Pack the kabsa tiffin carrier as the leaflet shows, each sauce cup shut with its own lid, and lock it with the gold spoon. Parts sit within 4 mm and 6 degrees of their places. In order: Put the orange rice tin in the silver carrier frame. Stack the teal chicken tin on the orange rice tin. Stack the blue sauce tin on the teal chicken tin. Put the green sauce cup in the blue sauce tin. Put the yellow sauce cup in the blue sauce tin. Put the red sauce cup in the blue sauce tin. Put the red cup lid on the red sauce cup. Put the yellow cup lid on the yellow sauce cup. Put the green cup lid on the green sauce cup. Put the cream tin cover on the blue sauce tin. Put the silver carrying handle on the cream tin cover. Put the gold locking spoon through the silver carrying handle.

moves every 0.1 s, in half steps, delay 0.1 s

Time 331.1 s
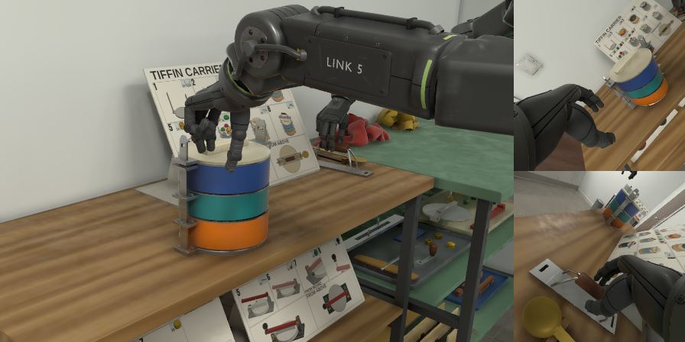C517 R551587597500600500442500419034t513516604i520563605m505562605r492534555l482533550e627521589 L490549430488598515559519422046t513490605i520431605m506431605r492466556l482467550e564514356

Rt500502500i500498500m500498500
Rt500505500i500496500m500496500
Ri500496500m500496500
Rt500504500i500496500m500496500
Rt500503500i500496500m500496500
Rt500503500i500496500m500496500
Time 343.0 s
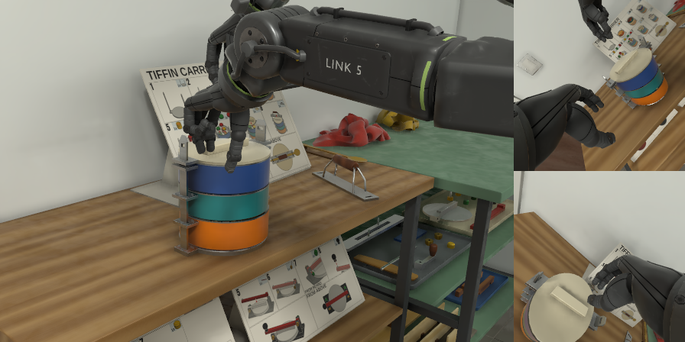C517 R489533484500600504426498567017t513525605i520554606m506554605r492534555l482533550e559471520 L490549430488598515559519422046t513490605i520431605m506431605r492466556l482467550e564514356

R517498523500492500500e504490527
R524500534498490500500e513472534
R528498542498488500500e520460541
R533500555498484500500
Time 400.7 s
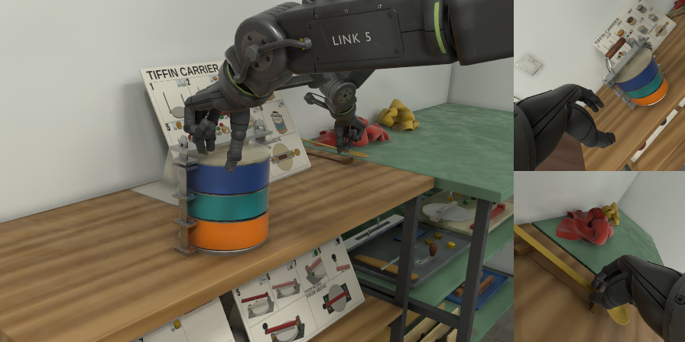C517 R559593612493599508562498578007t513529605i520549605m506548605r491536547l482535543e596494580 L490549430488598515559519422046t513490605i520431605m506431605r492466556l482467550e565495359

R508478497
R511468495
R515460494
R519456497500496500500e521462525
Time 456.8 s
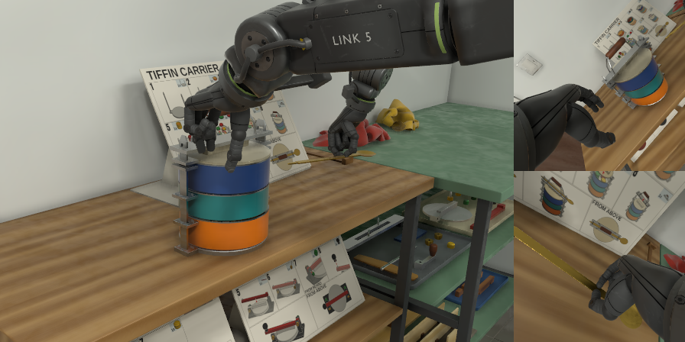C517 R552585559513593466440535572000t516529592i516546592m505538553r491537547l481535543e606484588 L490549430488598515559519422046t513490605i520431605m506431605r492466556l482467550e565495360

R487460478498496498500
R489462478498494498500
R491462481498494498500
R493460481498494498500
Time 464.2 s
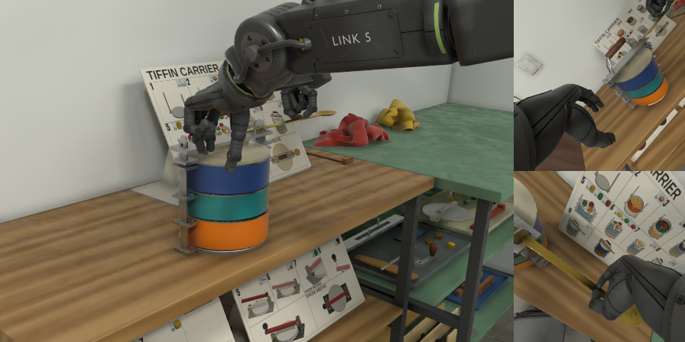C517 R525557527529591470435542563000t515529592i516546592m505538553r491537547l481535543e579474572 L490549430488598515559519422046t513490605i520431605m506431605r492466556l482467550e565495359

R495498491
R495498491
R495498491
R495500491
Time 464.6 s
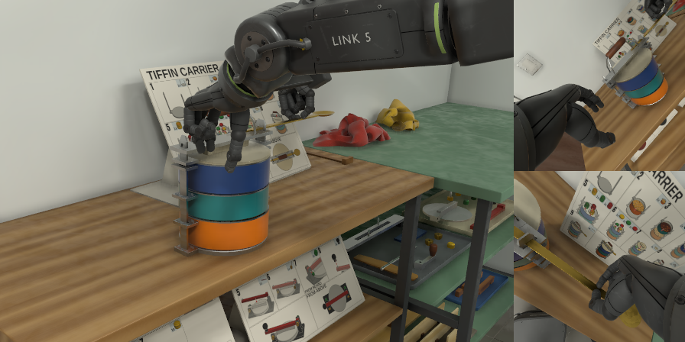C517 R524557526529591470435542563000t515529592i516546592m505538553r491537547l481535543e577474571 L490549430488598515559519422046t513490605i520431605m506431605r492466556l482467550e565495359

R495500491
R493500491
R493498489
R493498489
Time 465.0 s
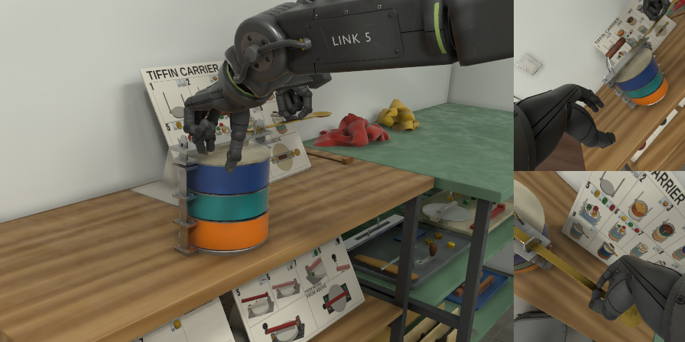C517 R523557524529591470435542563000t515529592i516546592m505538553r491537547l481535543e576474569 L490549430488598515559519422046t513490605i520431605m506431605r492466556l482467550e565495359

R495498491
R495498493
R497500495
R499498496
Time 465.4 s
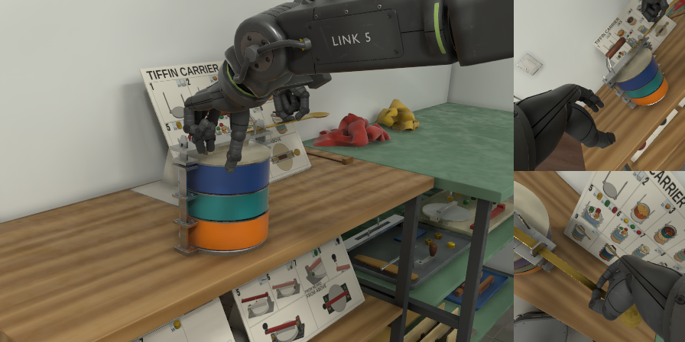C517 R521557522529591470435542563000t515529592i516546592m505538553r491537547l481535543e575475568 L490549430488598515559519422046t513490605i520431605m506431605r492466556l482467550e565495359

hold
hold
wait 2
R502500498
R503500496
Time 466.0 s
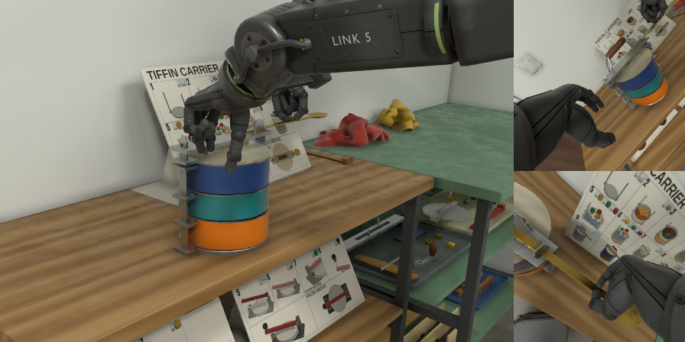C517 R521557521529591470435542563000t515529592i516546592m505538553r491537547l481535543e574475567 L490549430488598515559519422046t513490605i520431605m506431605r492466556l482467550e565495359

R501498494
R497498494500502502500
R495496491
R493498489502502502500
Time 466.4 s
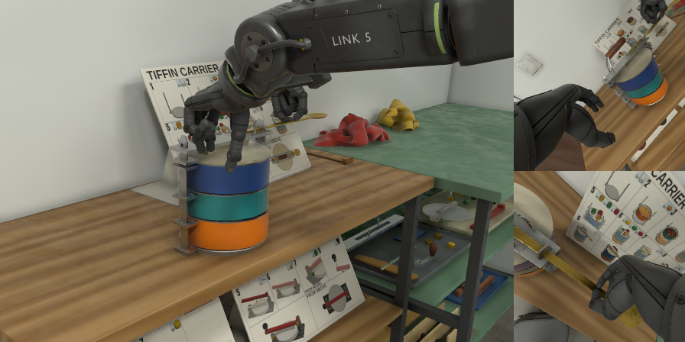C517 R520557520529591469435542563000t515529592i516546592m505538553r491537547l481535543e574475567 L490549430488598515559519422046t513490605i520431605m506431605r492466556l482467550e565495359

R491498489
R490500488
R490500488502500502500
R492500487e486498482
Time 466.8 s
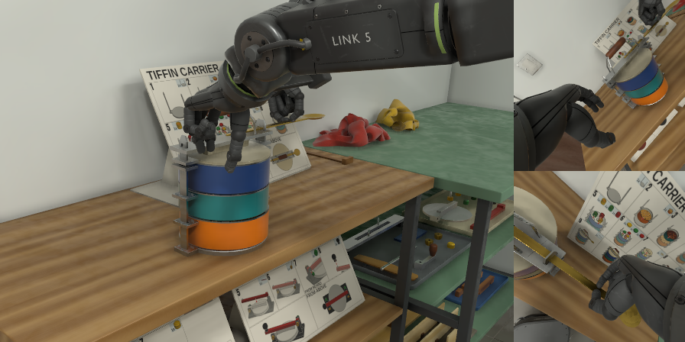C517 R518557518528591470435541564000t515529592i516546592m505538553r491537547l481535543e572475565 L490549430488598515559519422046t513490605i520431605m506431605r492466556l482467550e565495359

R494500487502500502500
R492498487502500502500
R492498487502500502500
R492496487502500502500
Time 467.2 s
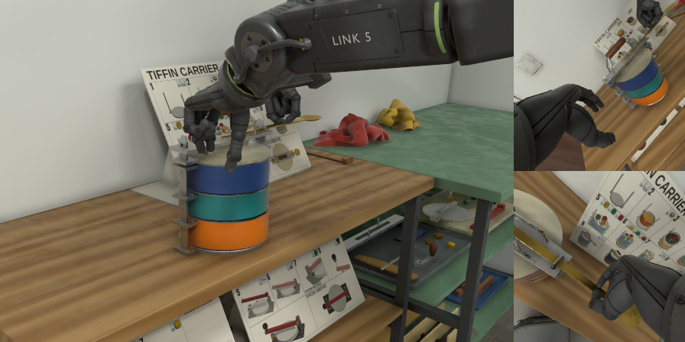C517 R516557516527592471435540564000t515529592i516546592m505538553r491537547l481535543e570475562 L490549430488598515559519422046t513490605i520431605m506431605r492466556l482467550e565495359

R492496487502500502500
R492496487502500502500
R492498487502500502500
R492498487502500502500
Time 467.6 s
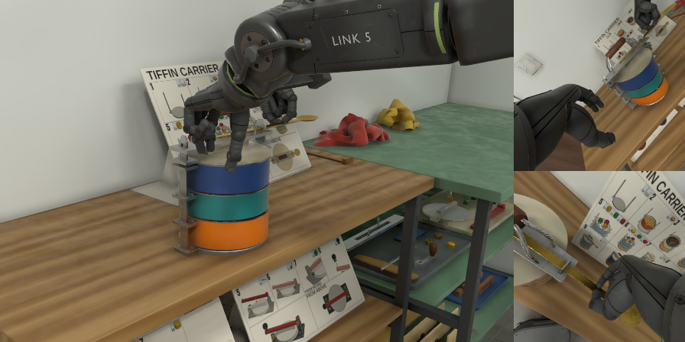C517 R514557514526592472434538565000t515529592i516546592m505538553r491537547l481535543e569475560 L490549430488598515559519422046t513490605i520431605m506431605r492466556l482467550e565495359

R492498487
R491498489502500502500
R491498489502500502500
R491498489501500504500
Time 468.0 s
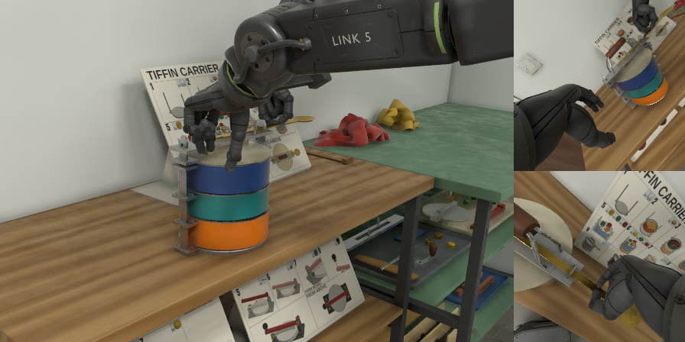C517 R513557512526593473434537565000t515529592i516546592m505538553r491537547l481535543e567476557 L490549430488598515559519422046t513490605i520431605m506431605r492466556l482467550e565495359

R491496489
R493496491
R493498491502500502500
R495498491
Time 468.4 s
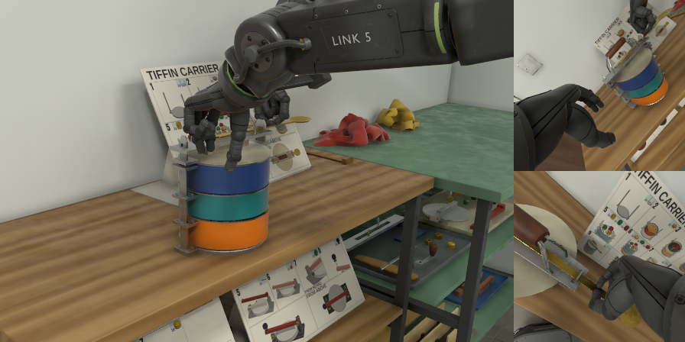C517 R511557509524593473433536565000t515529592i516546592m505538553r491537547l481535543e566476555 L490549430488598515559519422046t513490605i520431605m506431605r492466556l482467550e565495359

R497498494
R499498496
R499498496
hold
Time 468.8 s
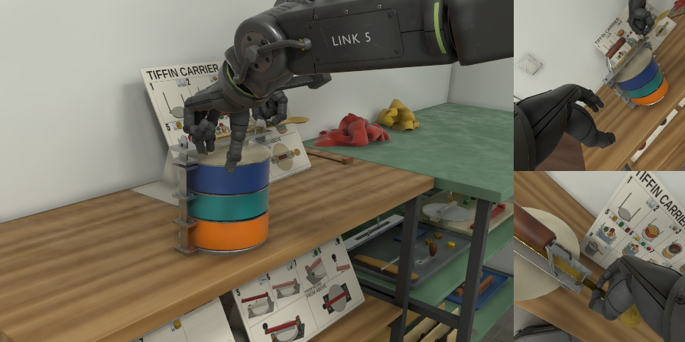C517 R510557508523594474433535566000t515529592i516546592m505538553r491537547l481535543e565476554 L490549429488598515559519422046t513490605i520431605m506431605r492466556l482467550e565495359

hold
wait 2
L503498505t500506500i500494500m500495500
R504500501 L503498506t500511500i500489500m500489500
R502500500 L502498512t500511500i500489500m500489500
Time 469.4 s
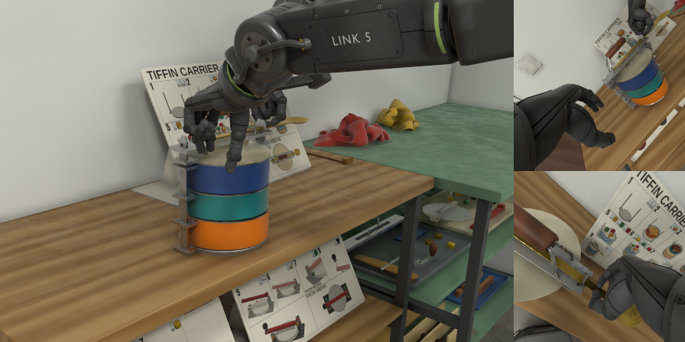C517 R509557508523594474433535566000t515529592i516546592m505538553r491537547l481535543e565477553 L490549430488598515559519422048t513491605i520430605m506430605r492466556l482467550e565495359

L500496516500498500500
R500498500 L499494524
R500498500 L498494532502496500500
R498498498 L499494536502496502500
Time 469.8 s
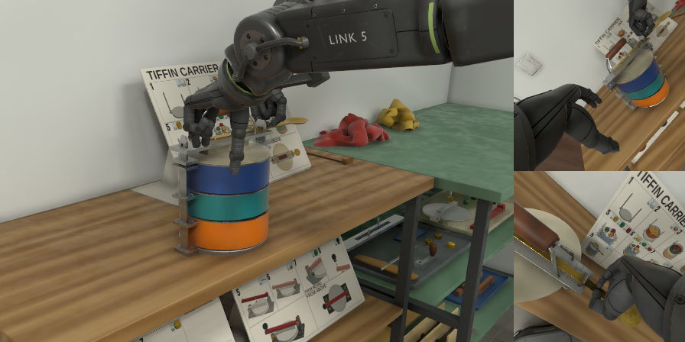C517 R509557508523594474433535566000t515529592i516546592m505538553r491537547l481535543e565477553 L489548432488598515560519422069t512502605i520419605m506420605r492466556l482467550e564495361

L499494538502496502500
R498498498 L499494538500496502500
R500498500502500500500 L498494540500496502500
R500498498 L498494540500496502500
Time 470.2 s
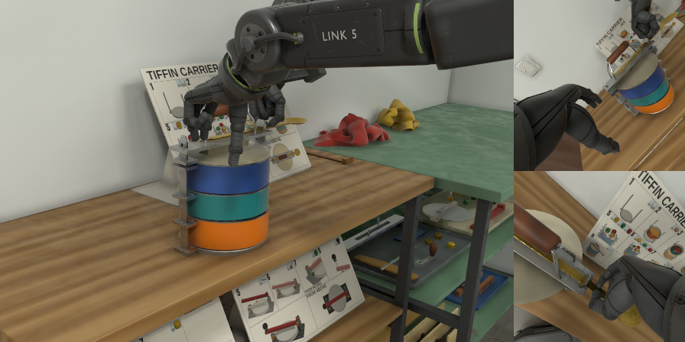C517 R509557507523594474433535566000t515529592i516546592m505538553r491537547l481535543e564477552 L489548438487598516561520424070t512502605i520419605m506420605r492466556l482467550e562497363

L496494540502496500500
R500498498 L498496540502494500500
L498496542
R500500498 L500496544502496502500
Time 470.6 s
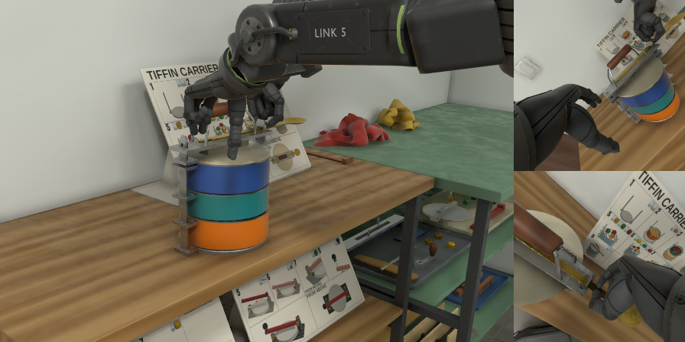C517 R508557507523594475433534566000t515529592i516546592m505538553r491537547l481535543e564477551 L488547444487598516563521425070t512502605i520419605m506420605r492466556l482467550e560499367

L498494546502496502500
R500500498 L495494548502496502500
R500498498 L493494548500496502500
R500498498500500498500 L494494546500496502500
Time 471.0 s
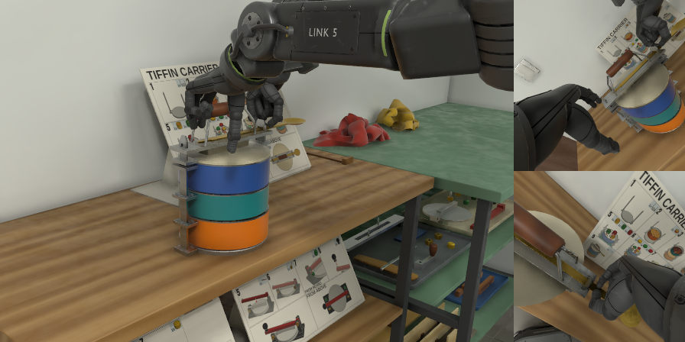C517 R508557506524594475433534566000t515529592i516546592m505538553r491537547l481535543e564477551 L487547452486598517565522427070t512502605i520419605m506420605r492466556l482467550e558502372

L494496542500496502500
L493498537
R502498498 L493502535
L494506529
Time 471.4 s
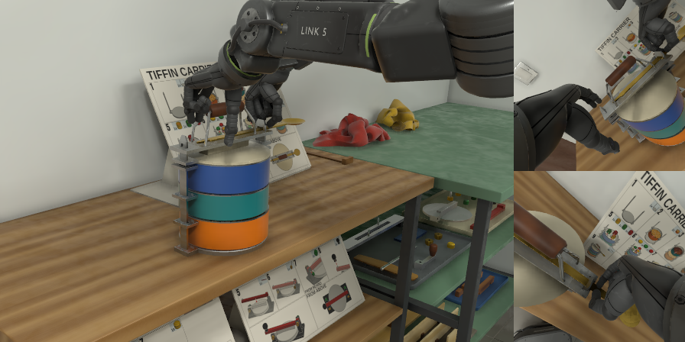C517 R507557506524594475433535566000t515529592i516546592m505538553r491537547l481535543e563477550 L485546459485597516566522428070t512502605i520419605m506420605r492466556l482467550e555504378

L497512524
L498514514
L501516508
L504514503
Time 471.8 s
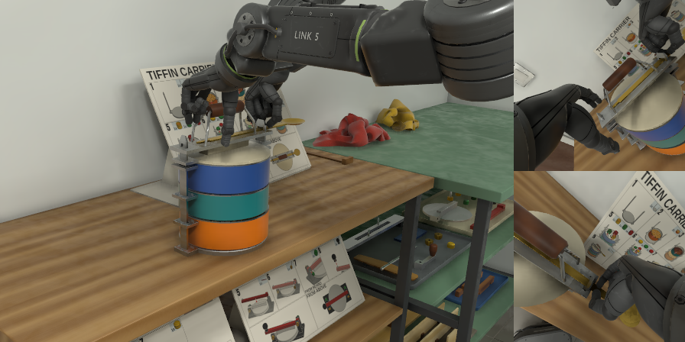C517 R507557506524594475433535566000t515529592i516546592m505538553r491537547l481535543e563477550 L484548463485597516566522428070t512502605i520419605m506420605r492466556l482467550e554506382

L504510501
hold
hold
hold
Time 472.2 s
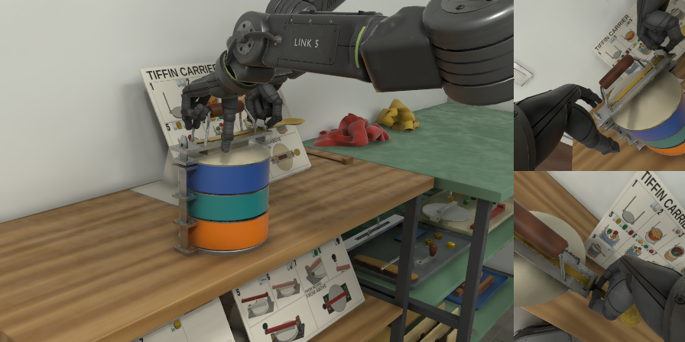C517 R507557506524594475433535566000t515529592i516546592m505538553r491537547l481535543e563477550 L484550464484597516566523429070t512502605i520419605m506420605r492466556l482467550e554506382

hold
L504500501
L504502501
L504504501
L504506501
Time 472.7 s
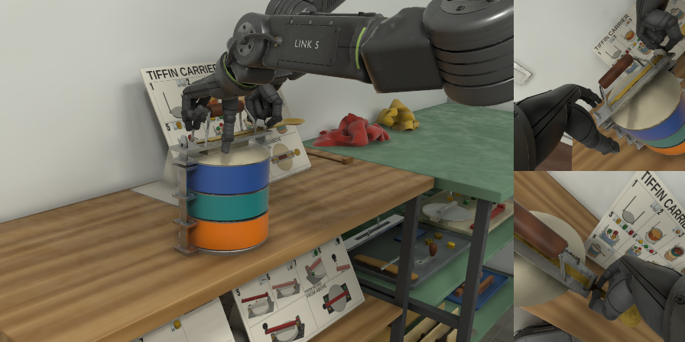C517 R507557506524594475433535566000t515529592i516546592m505538553r491537547l481535543e563477550 L484551464484597516566522429070t512502605i520419605m506420605r492466556l482467550e554507382

L504506501
L504508501
L504508501
L504508501
